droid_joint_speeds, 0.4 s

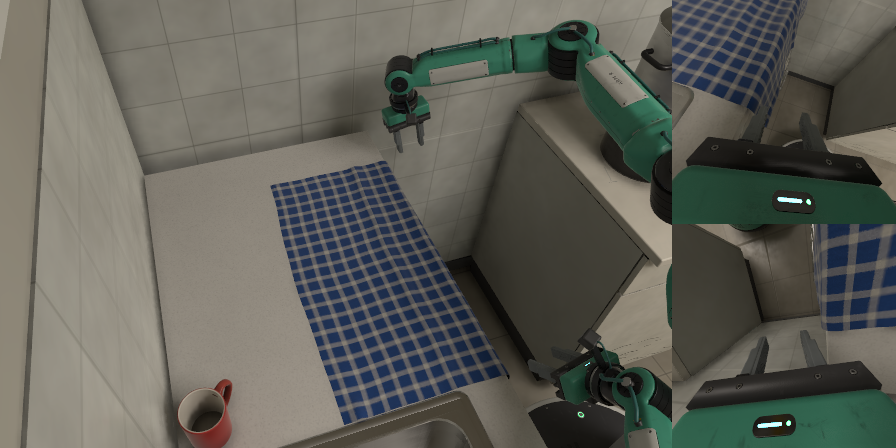R joints 64 99 -83 74 99 -85 -115, 307 -802 53, -20 10 -98, 98 -1 -20, 47. L joints 73 13 -107 130 26 -53 55, 304 -157 45, 14 -72 -68, -98 -18 0, 48. Torso joints 694. Camera 835 175 973, -21 -63 -75, -95 31 1

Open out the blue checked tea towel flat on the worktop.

[0.07, -0.01, 0.16, 0.04, -0.04, -0.14, 0.22, 0.53, 0.20, -0.02, 0.17, 0.00, 0.23, -0.05, 0.07, 0.55, -0.003]
